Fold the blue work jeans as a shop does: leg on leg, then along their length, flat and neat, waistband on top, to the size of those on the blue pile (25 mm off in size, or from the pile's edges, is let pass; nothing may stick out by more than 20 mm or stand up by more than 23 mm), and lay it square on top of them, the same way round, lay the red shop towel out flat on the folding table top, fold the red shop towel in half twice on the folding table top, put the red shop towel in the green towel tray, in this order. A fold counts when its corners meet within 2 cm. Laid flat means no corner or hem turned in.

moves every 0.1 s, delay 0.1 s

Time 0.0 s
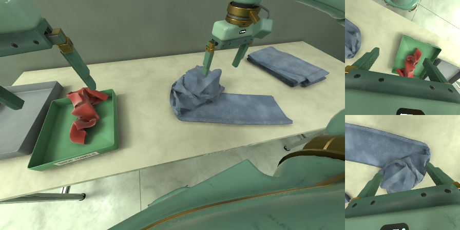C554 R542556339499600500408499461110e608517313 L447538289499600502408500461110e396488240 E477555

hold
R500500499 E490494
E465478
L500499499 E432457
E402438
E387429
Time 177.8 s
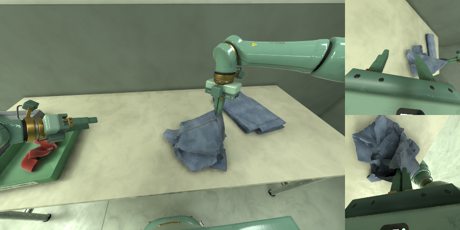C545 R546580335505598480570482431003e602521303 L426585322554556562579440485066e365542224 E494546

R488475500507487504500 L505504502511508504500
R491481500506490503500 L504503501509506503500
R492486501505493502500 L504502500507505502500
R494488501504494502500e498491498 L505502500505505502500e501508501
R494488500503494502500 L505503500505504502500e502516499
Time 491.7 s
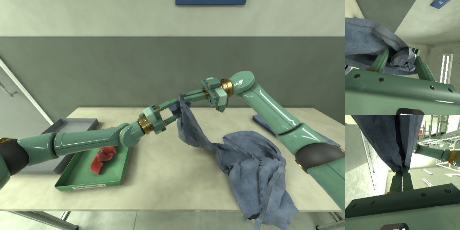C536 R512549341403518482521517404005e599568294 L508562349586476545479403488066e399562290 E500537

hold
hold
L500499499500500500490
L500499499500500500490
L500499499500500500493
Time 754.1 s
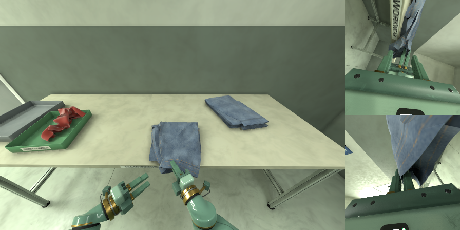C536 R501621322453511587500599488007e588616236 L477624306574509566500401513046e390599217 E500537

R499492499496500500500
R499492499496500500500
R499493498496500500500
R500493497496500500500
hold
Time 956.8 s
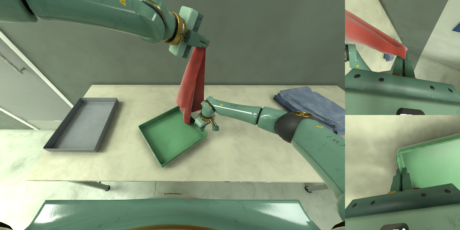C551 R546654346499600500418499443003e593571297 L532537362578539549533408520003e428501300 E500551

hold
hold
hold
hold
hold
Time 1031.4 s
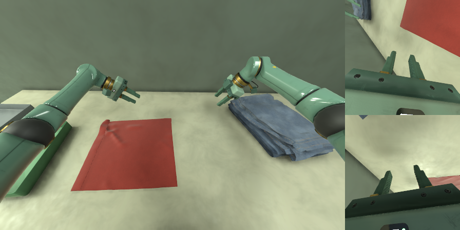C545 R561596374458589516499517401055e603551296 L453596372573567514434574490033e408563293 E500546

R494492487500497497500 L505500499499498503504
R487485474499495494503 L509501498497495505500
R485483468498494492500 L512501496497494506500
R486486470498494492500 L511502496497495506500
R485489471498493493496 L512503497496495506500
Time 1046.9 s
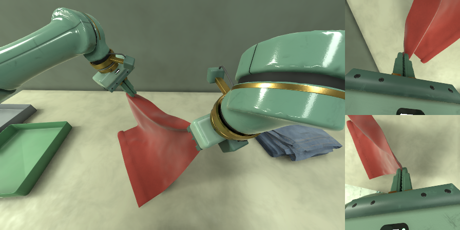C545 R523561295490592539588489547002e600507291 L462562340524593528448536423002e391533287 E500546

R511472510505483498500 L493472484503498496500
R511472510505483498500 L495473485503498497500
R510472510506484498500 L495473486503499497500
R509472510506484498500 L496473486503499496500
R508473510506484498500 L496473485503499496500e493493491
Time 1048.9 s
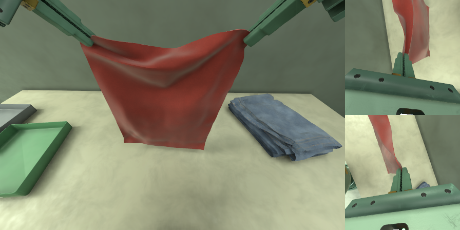C545 R538512315459581542515460590002e619504272 L461514314539579546465559428002e384510271 E500546

R502488501501498500500 L502488497e502490496
R502489500 L503489497
R502490499 L503490497
R501493499 L502492499e502493497
R501494499 L501494500
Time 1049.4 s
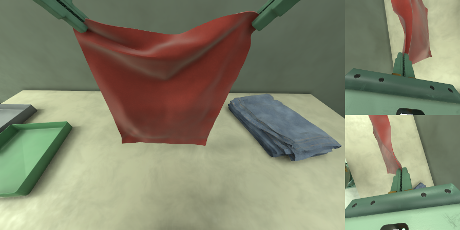C545 R540507316458580542512459590002e618502271 L462509313540579547465560428002e385506270 E500546

R500496499500499500500 L501495499
L501496499
R500499500
hold
hold
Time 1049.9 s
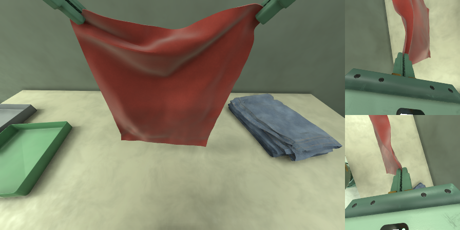C545 R540505316458580542512459590002e618501271 L463507313540579547465560428002e386504270 E500546

hold
hold
hold
hold
hold
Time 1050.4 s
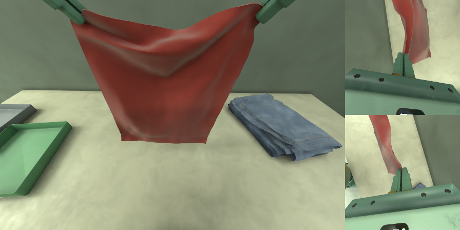C545 R540505316458580542512459590002e618501271 L463507313540579547465560428002e386504270 E500546

hold
hold
hold
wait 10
B498500500
B489500500
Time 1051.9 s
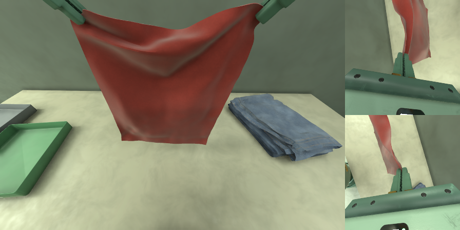C545 R540505316458580542512459591002e618501271 L463507313540579547465560428002e386504269 E500546

B474500501
B460499501
B453499501
B453500501
B461500501
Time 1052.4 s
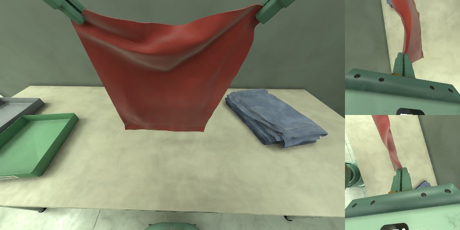C545 R540505316458580542512459590002e618502272 L463507313540579547465560428002e385504271 E500546

B475500501
hold
hold
hold
hold
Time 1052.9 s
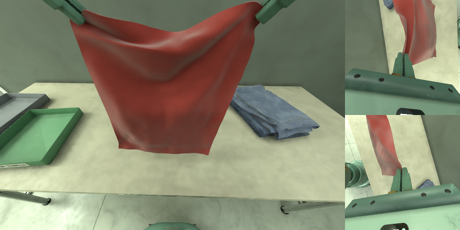C545 R540505316458581542512459591002e618501271 L463507313540579546465560428002e386504269 E500546

hold
hold
hold
hold
hold
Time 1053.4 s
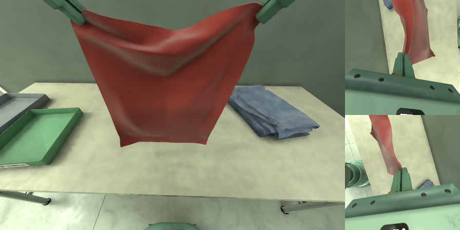C545 R540505316458580542512459590002e618501271 L463507313540579547465560428002e386504270 E500546

R501501492 L500501492
R501503486 L499503487e494498491
R501503482 L499503484
R501503482 L499501483e494496487
R501504482 L499502483
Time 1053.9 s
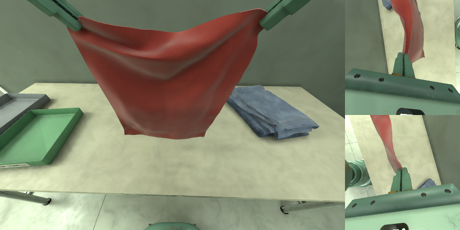C545 R540507310458580542512459590002e620503269 L463508307540579547466560428002e383504266 E500546

R501503483500500500500 L499502484
R502502482 L500503483
R503503482 L499503483
R502503482 L499503483
R502503483 L498504484
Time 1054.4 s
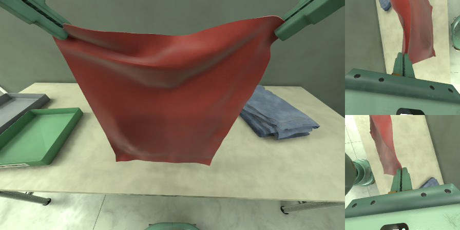C545 R541508300458580543512459590002e623504265 L462510298540579547466560428002e381503261 E500546

R501503483 L499504484
R501503483500500500500 L499504483
R502503483 L499504484e495498487
R502503482 L499504484
R501503482 L499503483e495498485
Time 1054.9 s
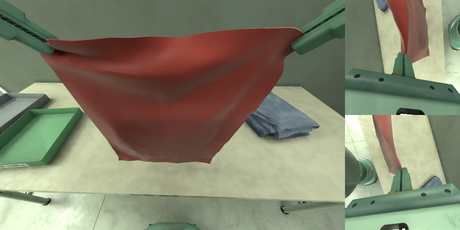C545 R542510291458580543512458590002e626505262 L462512290540579547466560428002e378503255 E500546

R501503483 L499503483
R501503483500500500500 L500502483e496497485
R500502485 L501502485
R500501491 L501501490e497498490
R500500497 L500501496
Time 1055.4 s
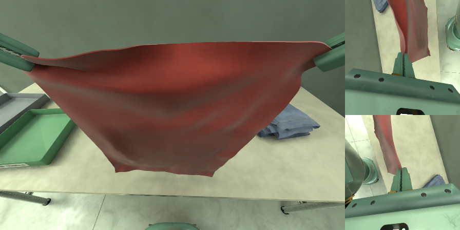C545 R543511284458580543512458590002e627505260 L462513282540579547465560428002e377501249 E500546

L499500500499500499500
hold
hold
hold
hold
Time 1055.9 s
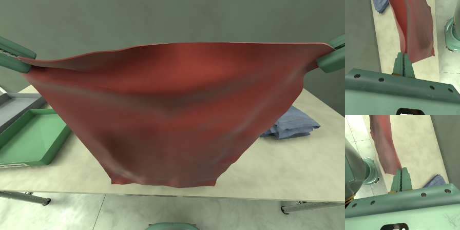C545 R543511283458580543512458590002e627505260 L462513282541579546466560427002e376502248 E500546

hold
hold
hold
hold
hold
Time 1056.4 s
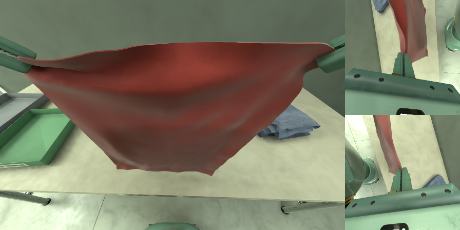C545 R543511283458580543512458590002e627505260 L462513282541579546466560427002e376502248 E500546

hold
hold
hold
hold
hold
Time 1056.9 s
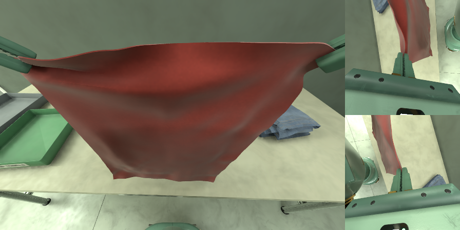C545 R543511283458580543512458590002e627505260 L462513282540579546466560427002e376502248 E500546

hold
hold
hold
hold
hold
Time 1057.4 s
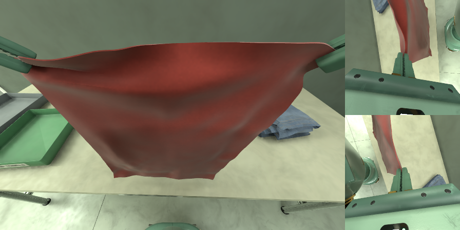C545 R543511283458580543512458590002e627505260 L462513282540579546466560427002e376502248 E500546

hold
hold
hold
hold
R500503500 L500506500
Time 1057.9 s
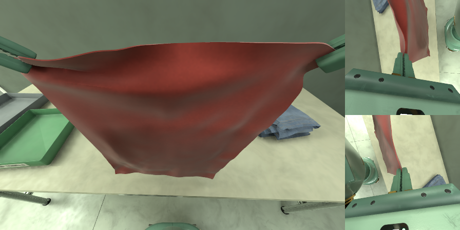C545 R543511283458580543512458590002e627505260 L462513282541579546466560427002e376502248 E500546

R500507500 L500514501
R500512502 L500521503
R500515505e505507497 L500526506
R500518512 L500528511
R501520517 L500527516
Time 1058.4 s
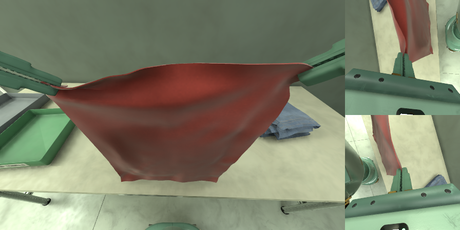C545 R542518286458580543512458590002e629508259 L462525285540579546466560427002e374507249 E500546

R501521522 L500524520
R500520523 L500522521
R500519523501500500500 L500520523501500500500
R501519523 L500519524
R501520523 L500518523
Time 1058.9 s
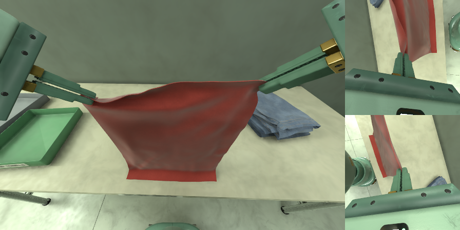C545 R543529298458580543512458590002e630514262 L462537297541579546466560428002e373513254 E500546

R501520523 L500518523
R499519523 L499518523
R498518524 L499519523
R499518524 L500520523
R500518523 L500520523
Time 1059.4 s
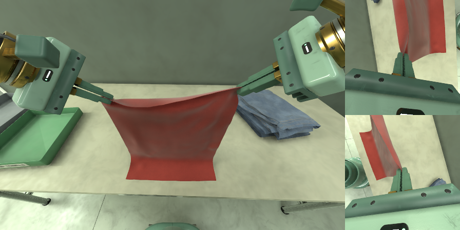C545 R542539311458580543512458590002e629520267 L462547309541579546466560428002e374518260 E500546

R500519522 L500520522
R500520521e499506505 L499520522
R500521521 L498520523
R500521521 L499520523
R500521522 L500520522
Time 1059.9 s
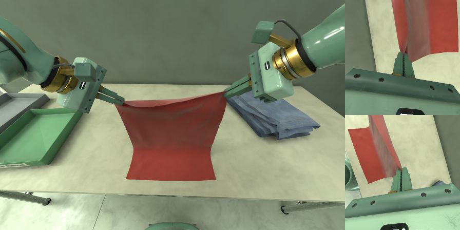C545 R542551323458580543512458590002e628524270 L461559321541579546466560428002e375523265 E500546

R500520522 L500520522e505505510
R500520522 L500519522
R501521522 L500518523
R501522522 L500519523
R500523522 L500520522
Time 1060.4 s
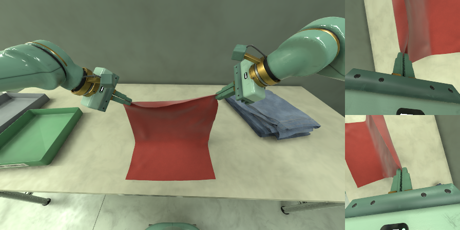C545 R542562335458580543512458590002e626529275 L461569333541579546466560428002e378527271 E500546

R500522521 L501521521
R501520520 L501522520
R500517517 L500520518
R500514514 L499515515
R500509511 L499510510
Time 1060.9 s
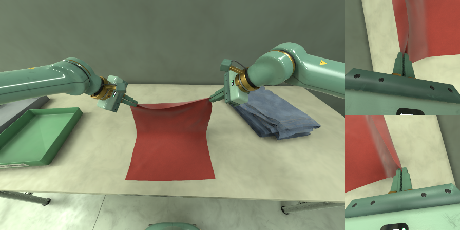C545 R542573345458580543512458590002e623534280 L461580344541579546466560428002e381532277 E500546

R500506507 L499506506
R500503503 L500503503
hold
hold
hold
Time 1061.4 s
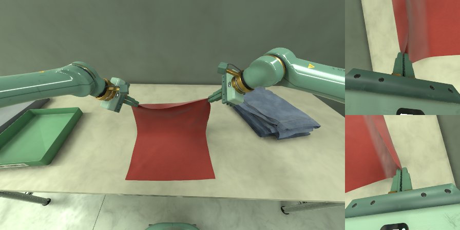C545 R542575348458580543512458590002e622535281 L461582346541579546466560428002e382533278 E500546

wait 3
L500499499
R500499498 L500499498 B501500500
R500499496 L500499496 B503500500
R500499494 L499499494 B505500500
R500500492 L499500492 B507500500
R500499490 L500500490 B509500499
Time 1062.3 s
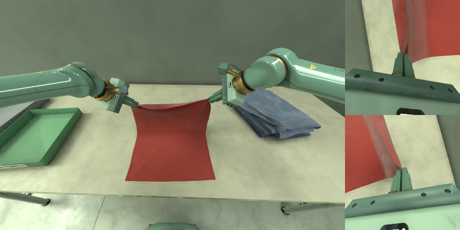C545 R542574346458580543512458590002e623535280 L461582344540579547466560428002e381533277 E500546

R500499489 L500500489 B511500499
R499500488 L500500488 B513500500
R499500487 L499500486 B514500500
R499500485 L500499485 B515500499
R500499484 L500499484 B516500499
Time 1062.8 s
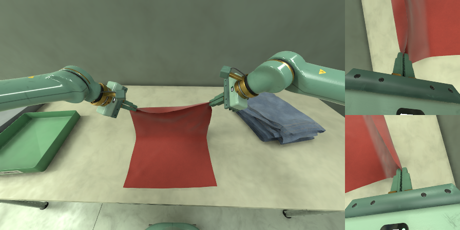C545 R542574340458580543512458590002e625535277 L461582337541579547466560428002e379533274 E500546

R500499484e505496492 L500499484 B516500499
R499500484 L500500484 B516500499
R499499483500499500500 L499500483 B516501500
R500501485 L499501484 B516501500
R500500486 L500499485 B515500499
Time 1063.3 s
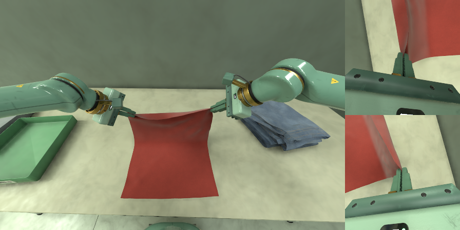C545 R541575332457579543512458590002e628535274 L461583329540579547466560428002e376534270 E500546

R500500487 L500499486 B514500499
R500499487 L500499487 B512500500
R499499488 L499499489 B511500500
R499499491 L500500491 B509500500
R500499494 L501500493 B507500499
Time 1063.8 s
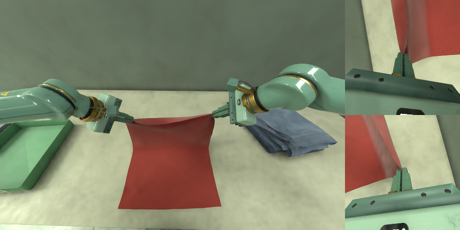C545 R541575325457580543512458590002e630535271 L461583323541579547466560428002e374534267 E500546

R500499494 L500500494 B505500499
L500499496 B503500500
hold
hold
hold
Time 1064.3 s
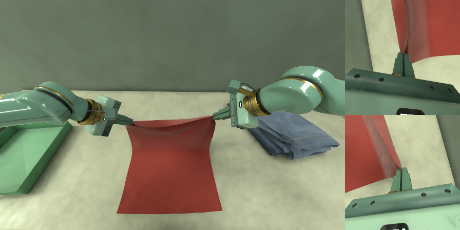C545 R541575324457580543512458590002e630535270 L461583321541579546466560428002e374534266 E500546

hold
hold
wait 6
R500504503496500501500 L500504503496500498500
R499509507492500502500 L501509507491501495500
R499512509490499503500 L501511510489501494500
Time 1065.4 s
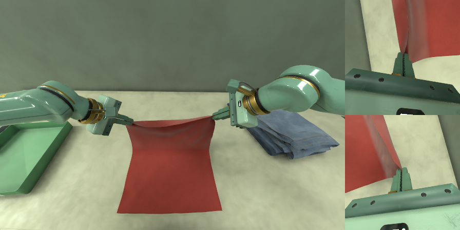C545 R541577326456581538512463592002e629536272 L461585323543580541467556424002e374535267 E500546

R499511509490499503500 L500511510489501494500
R500510510490500503500 L499510509490501495500
R500511510490500502500 L499510509490501495500
R499512510490499502500 L500510509489500494500
R499511509491499503500 L500510509489500494500
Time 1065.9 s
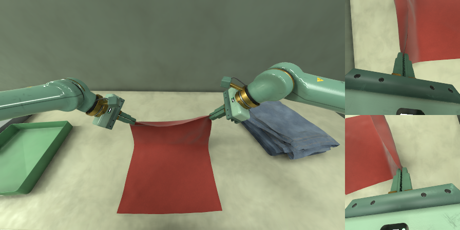C545 R541584331452585522512482598002e625538277 L461591328552582524472543415002e377537271 E500546

R499511508491500503500 L499509509490501495500
R500510507490500502500 L499509509490501495500
R500511508490500502500 L500509510489501494500
R499512509490500503500 L500510510489501494500
R499512510490500503500 L500510509489500495500
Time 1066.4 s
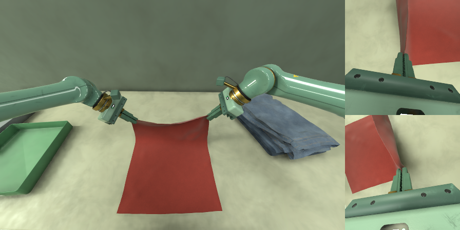C545 R540590336448585506512501599002e621541282 L461596333561579507473528408002e381542276 E500546

R500511509491500502500 L499510508490500495500
R500510509491500502500 L500510508490501495500
R499510508490499502500 L500510508489501494500
R500510508490499503500 L500509509489501495500
R501509508491500503500 L499508509490500495500
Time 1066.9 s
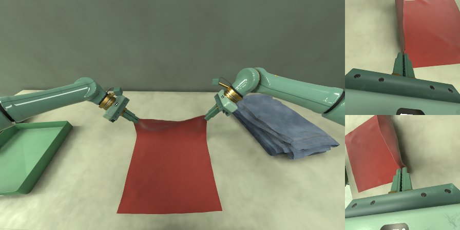C545 R540596341444582490511519598002e614545289 L461601337569572490474512404002e388547283 E500546

R501505505 L500504506494500497500
R500501501498500500500
hold
hold
hold
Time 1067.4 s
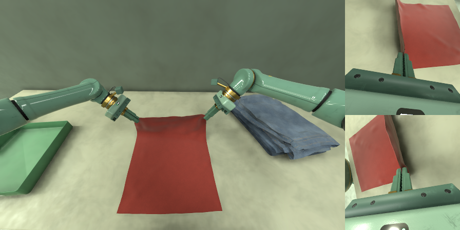C545 R540597342443581486511524596002e611546290 L461603339571569487474508404002e390549285 E500546

hold
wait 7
R500505504 L500504503
R500510509 L500508506e507510504
R499513512 L500510508
R499513513 L500510508e508512504
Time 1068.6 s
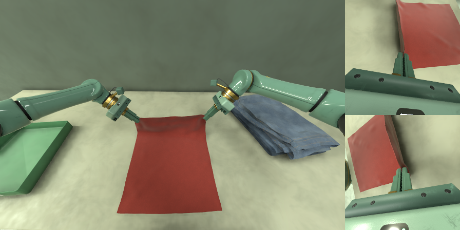C545 R540600345443581486511524596002e609547292 L461605341571569486474508404002e392552286 E500546

R500512512 L500509508
R501512512 L499510508
R500511512 L500509510e511511506
R499512511 L500510510
R499511511 L500511510
